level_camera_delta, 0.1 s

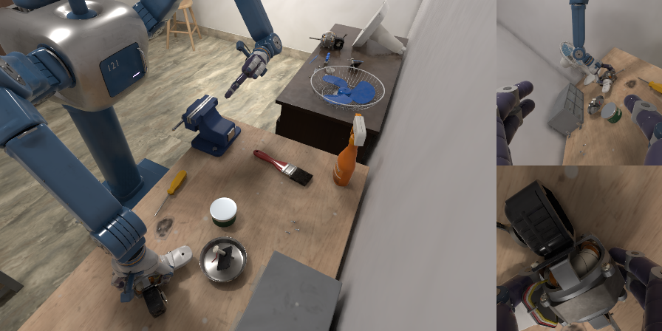R -231 695 251, -4 100 0, -99 -4 -10, 68, tips 0 -43 145, 12 41 147, -12 45 147. L -15 451 724, -39 3 -92, -58 77 27, 104, tips 0 61 146, 12 -60 146, -12 -60 147. Camera 726, 1 74 67, 100 -2 0

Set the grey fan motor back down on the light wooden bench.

R500498501500500500519t500485499i500516500m500514500 L500500501500500500499i500500500m500499500
